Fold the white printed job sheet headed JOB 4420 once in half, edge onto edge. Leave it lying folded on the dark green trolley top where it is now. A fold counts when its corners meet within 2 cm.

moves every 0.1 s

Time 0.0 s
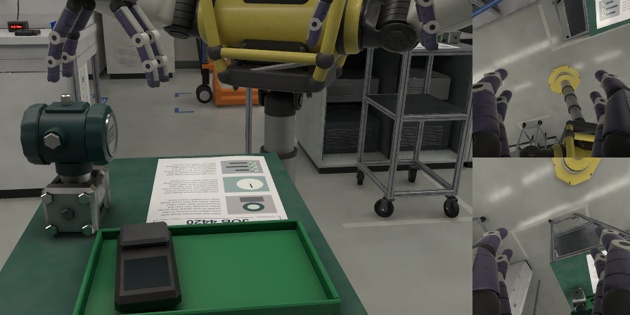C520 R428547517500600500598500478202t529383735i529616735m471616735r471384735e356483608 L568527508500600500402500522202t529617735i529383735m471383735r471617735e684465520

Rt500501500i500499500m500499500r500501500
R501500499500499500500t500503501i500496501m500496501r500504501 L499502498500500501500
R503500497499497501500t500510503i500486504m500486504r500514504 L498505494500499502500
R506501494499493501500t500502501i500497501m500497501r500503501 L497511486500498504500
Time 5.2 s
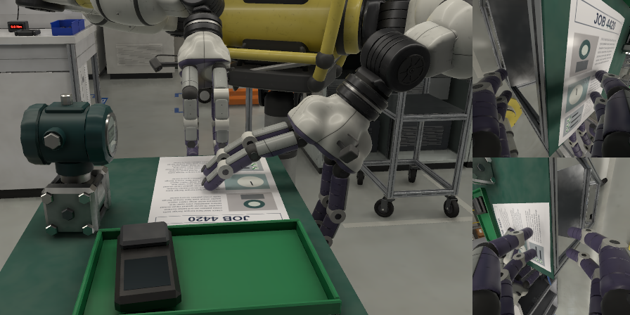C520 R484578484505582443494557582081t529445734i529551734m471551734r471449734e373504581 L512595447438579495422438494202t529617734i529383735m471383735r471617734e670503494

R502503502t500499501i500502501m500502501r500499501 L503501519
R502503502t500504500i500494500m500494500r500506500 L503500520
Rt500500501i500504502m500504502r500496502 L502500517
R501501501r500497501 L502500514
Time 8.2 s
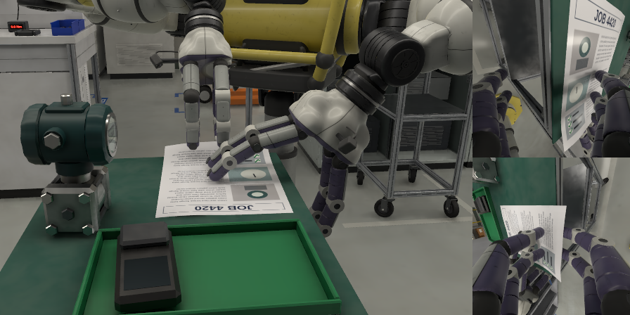C520 R485575481505582443494557582031t529473735i529529734m471527734r471471734e374503580 L513595457438578495422438494202t529617734i529383735m471383735r471617734e674502496

R499491500t500504500i500495500m500495500r500505500
R500492500t500504500i500495500m500495500r500504500 Lt500499501
R500493499t500504500i500495500m500496500r500505500
R500493499t500505500i500495500m500495500r500505500
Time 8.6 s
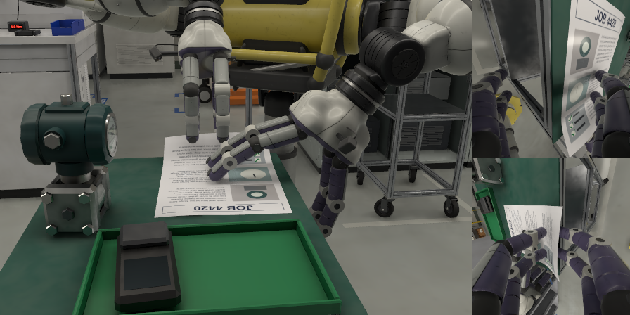C520 R485572481505582443494557582019t529478734i529523734m471522734r471477734e375501581 L513595457438578495422438494202t529617735i529383735m471383735r471617734e675502497

R500493499t500505500i500495500m500495500r500505500
R500494499t500505500i500495500m500495500r500505500
R500495498t500505500i500495500m500495500r500505500 L500501500
R500497499t500505500i500495500m500495500r500505500 Lt500499500
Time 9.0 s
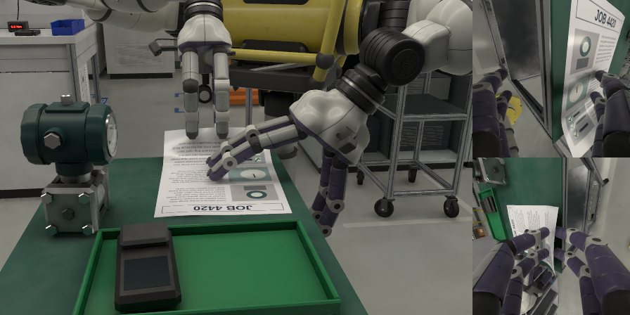C520 R484569481505582443494557582006t529485734i529517735m471516735r471483734e375500581 L513595457438578495422438494202t529617735i529383735m471383735r471617734e675502497

R500497499t500505500i500495500m500495500r500505500
R500498499t500505500i500495500m500495500r500505500
R501498499t500505500i500495500m500495500r500505500
Rt500506500i500493500m500494500r500506500
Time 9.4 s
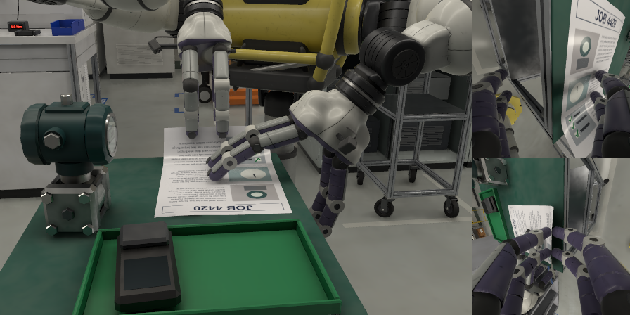C520 R485568480505582443494557582000t529489736i529514736m471512736r471487735e375499581 L513595457438578495422438494202t529617734i529383735m471383735r471617734e675502497

Rt500502499i500497499m500493499r500507499
Rt500505498i500494498m500495498r500505498
Rt500509497i500489496m500490496r500510496
Rt500512495i500486494m500486493r500514494 Lt500498501
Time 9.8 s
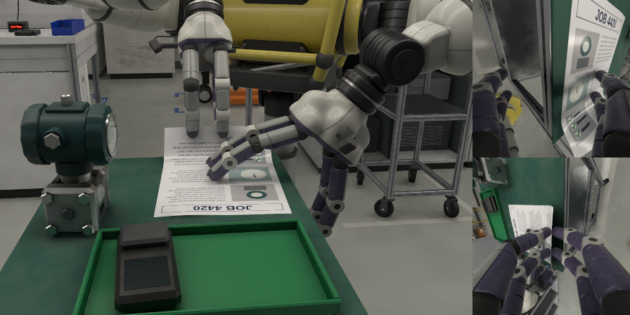C520 R485568480505582443494557582000t529489736i529514736m471512736r471487736e375499581 L513595457438578495422438494202t529617734i529383735m471383735r471617734e675502497

Rt500513494i500483493m500484493r500515493
hold
Rt500512495
hold
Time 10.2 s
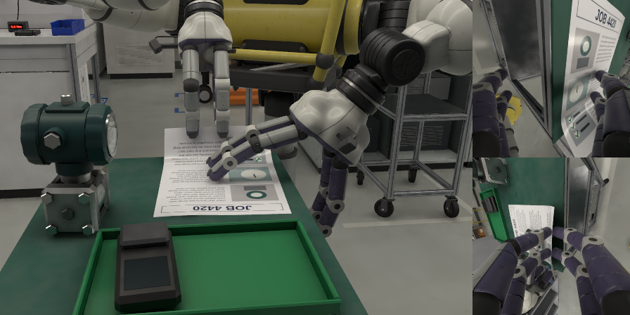C520 R485568480505582443494557582000t529490736i529514736m471511736r471488736e375499581 L513595457438578495422438494202t530617735i529383735m471383735r471617734e675503497

hold
hold
hold
hold
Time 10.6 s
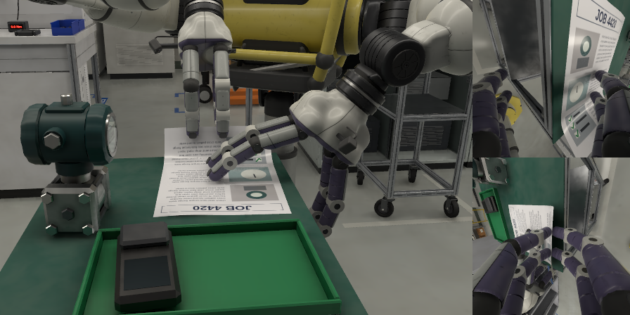C520 R485568480505582443494557582000t529490736i529514736m471511736r471488736e375499581 L513595457438578495422438494202t529617735i529383735m471383735r471617734e675503497

hold
hold
hold
hold
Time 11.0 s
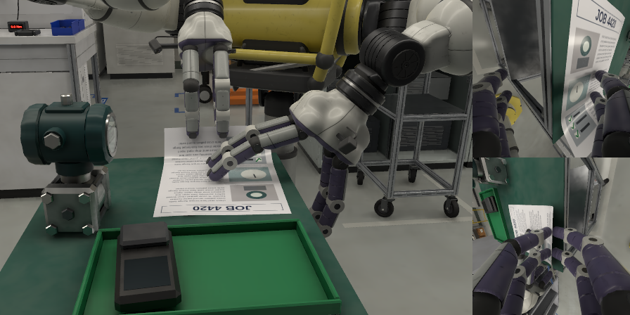C520 R485568480505582443494557582000t529490736i529514736m471511736r471488735e375499581 L513595457438578495422438494202t530617735i529383735m471383735r471617734e675503497

hold
hold
hold
hold
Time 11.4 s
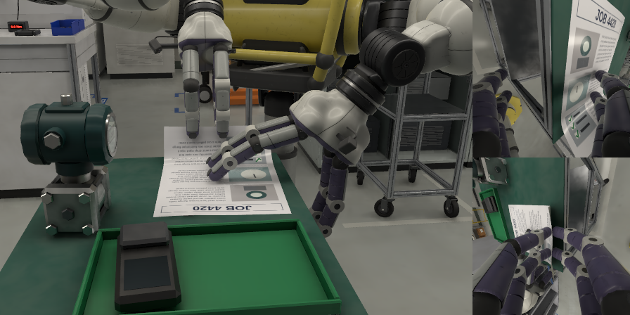C520 R485568480505582443494557582000t529490736i529514736m471511736r471488735e375499581 L513595457438578495422438494202t530617735i529383735m471383735r471617734e675503497

hold
Lt500498500
hold
hold
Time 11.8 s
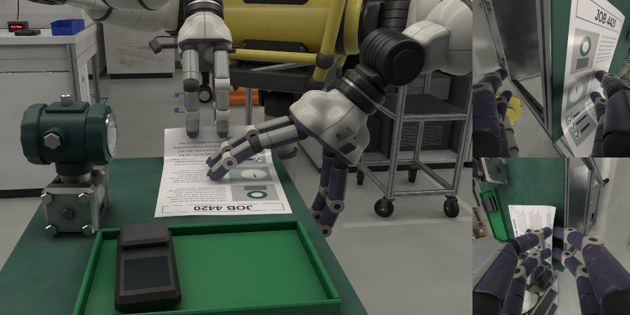C520 R485568480505582443494557582000t529490736i529514736m471511736r471488735e375499581 L513595457438578495422438494202t530617734i529383735m471383735r471617734e675503497

hold
Lt500498501
hold
hold
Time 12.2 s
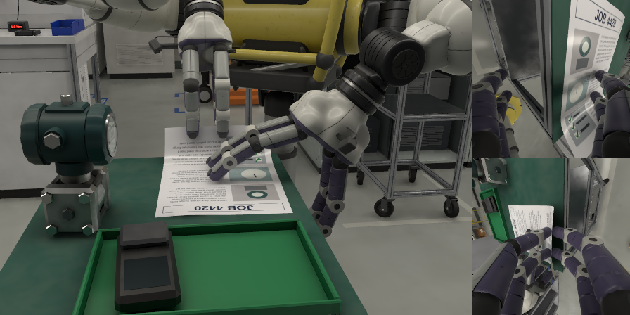C520 R485568480505582443494557582000t529490736i529514736m471511736r471489735e375499581 L513595457438578495422438494202t530617734i529383735m471383735r471617734e675503497

hold
hold
hold
hold
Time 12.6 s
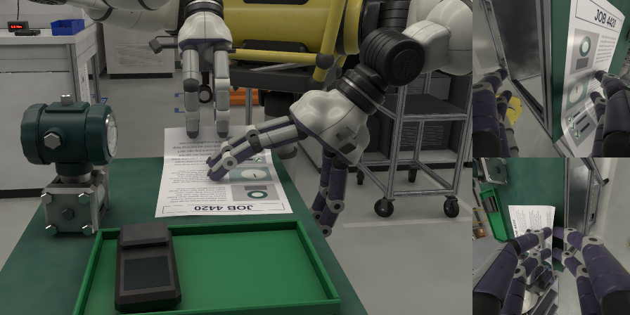C520 R485568480505582443494557582000t529490736i529514736m471511736r471489735e375499581 L513595457438578495422438494202t530617734i529383735m471383735r471617734e675503497

hold
hold
hold
hold
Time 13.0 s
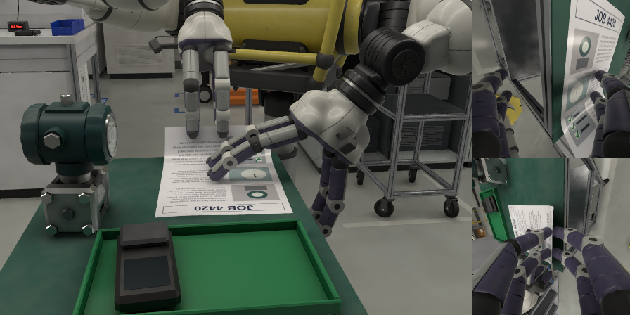C520 R485568480505582443494557582000t529490736i529514737m471511736r471489735e375499581 L513595457438578495422438494202t530617734i529383735m471383735r471617734e675503497

hold
Lt500499501
hold
hold
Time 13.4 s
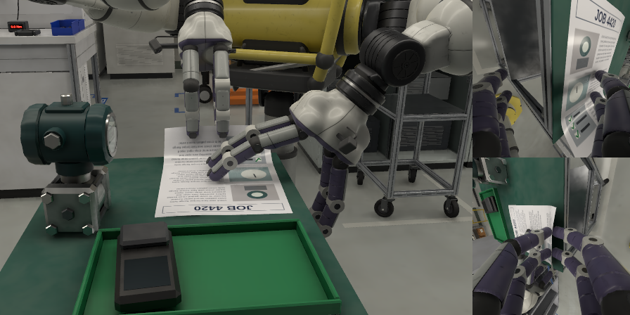C520 R485568480505582443494557582000t529490736i529514737m471511736r471489735e375499581 L514595457438578495422438494202t530617735i529383735m471383735r471617734e675503497

hold
hold
hold
hold
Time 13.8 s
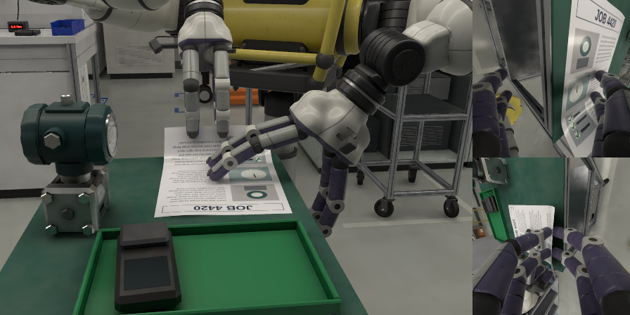C520 R485568480505582443494557582000t529490736i529514737m471511736r471488735e375499581 L514595457438578495422438494202t530617735i529383735m471383735r471617734e675503497

hold
hold
hold
hold
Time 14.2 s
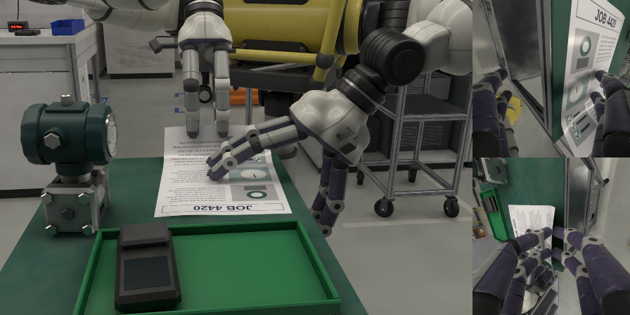C520 R485568480505582443494557582000t529490736i529514737m471511736r471489735e375499581 L513595457438578495422438494202t530617735i529383735m471383735r471617734e675503497

Lt500498500
hold
hold
hold
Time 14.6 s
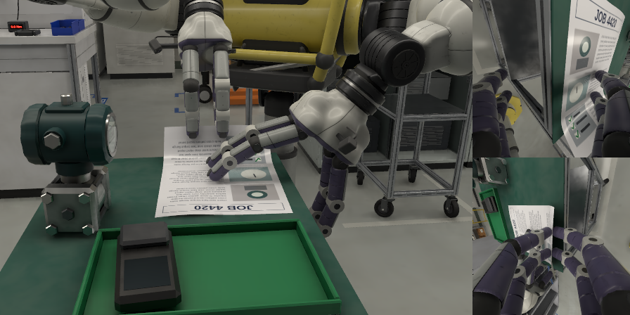C520 R485568480505582443494557582000t529490736i529514737m471511736r471489735e375499581 L513595457438578495422438494202t530617734i529383735m471383735r471617734e675503497

Lr500499501
hold
Lr500498501
hold
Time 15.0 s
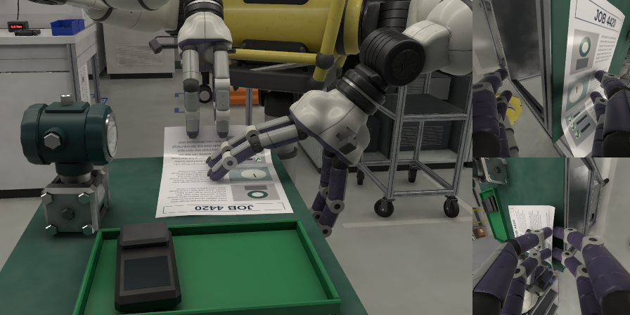C520 R485568480505582443494557582000t529490736i529514737m471511736r471489735e375499581 L513595457438578495422438494202t530616734i529383735m471383735r471618735e675503497

hold
hold
Lt500499501
Lr500497500
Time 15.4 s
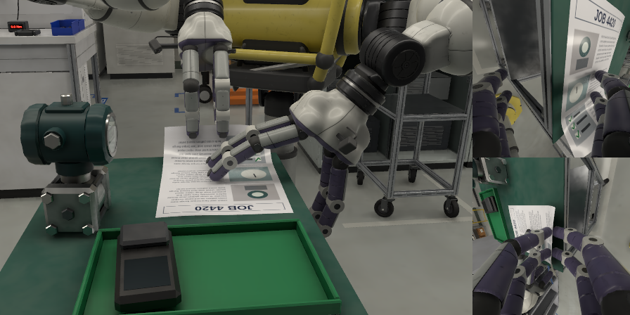C520 R485568480505582443494557582000t529490736i529514737m471511736r471489735e375499581 L513595457438578495422438494202t530616734i529383735m471383735r471618735e675503497

hold
hold
hold
R499500500 Lt500499500
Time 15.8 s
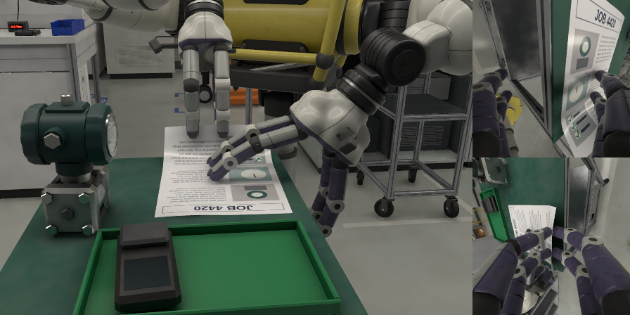C520 R485568480505582443494557582000t529490736i529514737m471511736r471489735e375499581 L513595457438578495422438494202t529617735i529383735m471383735r471617734e675503497

Lr500498501
hold
hold
hold
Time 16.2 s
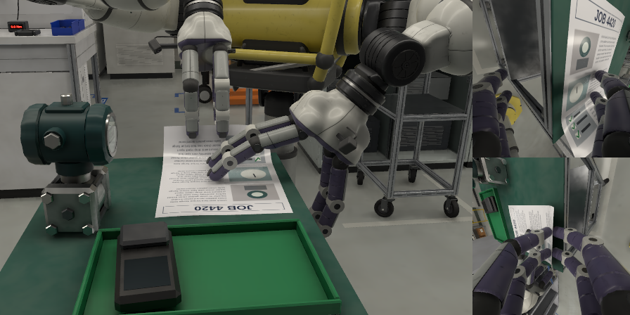C520 R485568480505582443494557582000t529490736i529514737m471511736r471489735e375499581 L513595457438578495422438494202t529617735i529383735m471383735r471617734e675503497

hold
Lt500500501r500498502
hold
hold
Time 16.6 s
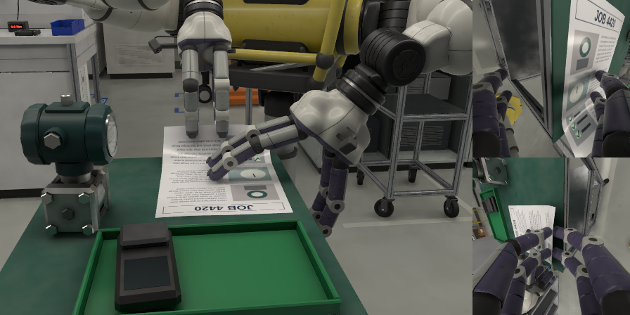C520 R484568480505582443494557582000t529490736i529514737m471511736r471489735e375499581 L514595457438578495422438494202t529617735i529383735m471383735r471618735e675503497

Lt500499500r500497501
hold
hold
Lr500497501
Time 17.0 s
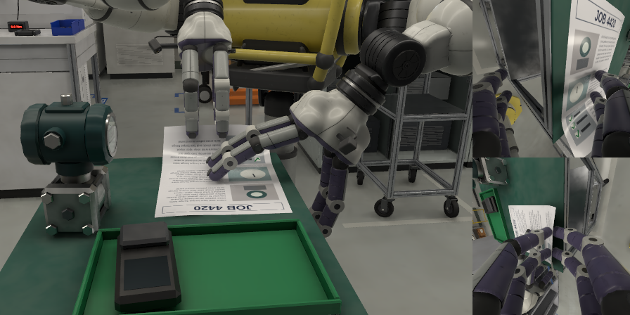C520 R485568480505582443494557582000t529490736i529514737m471511736r471489735e375499581 L513595457438578495422438494202t529617735i529383735m471383735r471617735e675503497

Lt500499500
Lt500499499r500496501
L500497498
L502493494
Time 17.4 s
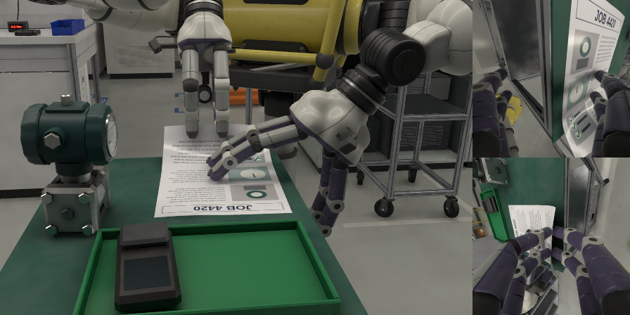C520 R485568480505582443494557582000t529490736i529514737m471511736r471489735e375499581 L514595457438578495422438494202t529616734i529383735m471383735r471616735e675503497

R500498499 L508491487500500500500t500501500e505498503
R500495498502500500500 L515492479499500502500r500502499e513505506
R501492497504500500500 L526497471499500505500e524517510
R501491495504500501500 L536504466500500508500e532527514
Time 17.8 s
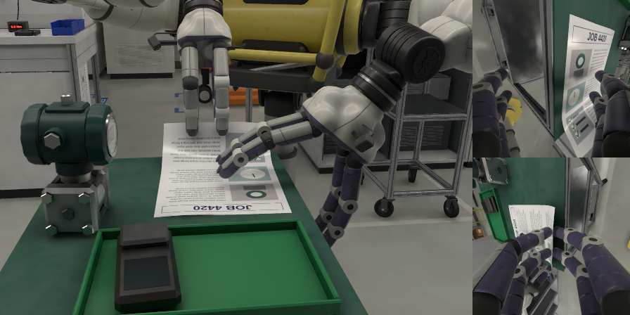C520 R485566480505584445494555583000t529491736i529514737m471511736r471489735e376498580 L519592448436577495424436495202t529617734i529383735m471383735r471616735e680505499

R501489494505500501500 L541508462500500509500r500501500
R501489494505500501500 L540509462500499509500
R501489494505500500500 L532510469499499507500
R500491494505500500500 L524513477499499505500
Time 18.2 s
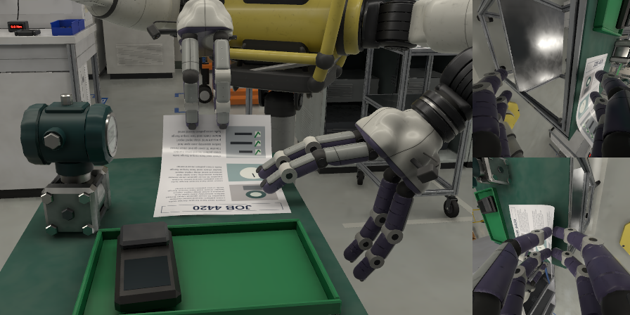C520 R485562478504587452493549587000t529491736i529514737m471511736r471489735e380495578 L535595434428569495431427495202t529617734i529383735m471383735r471617735e691517504

R500491493505500501500 L513513487
R500491492505500501500 L507512493
R500491493505500501500 L502508499
R501492494505500500500 L500503500500499500500
